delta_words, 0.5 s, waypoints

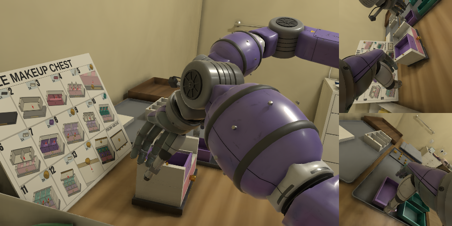R 120 351 899, 1 100 1, 30 -1 95, 96, tips 15 -12 123, 21 104 125, 4 106 126, -13 107 122. L -13 292 556, -42 91 -6, 14 0 -99, 36, tips 15 -21 124, 21 -73 125, 4 -72 125, -13 -72 121. Base. Camera 426, 3 32 95, 100 -9 0

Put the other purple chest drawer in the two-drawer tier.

R right 2 down 38 away 2 tipnear 1t500501500i500502500m500500500r500500500 L right 0 open 1t500501500i500500500m500500500r500500500 B500500500
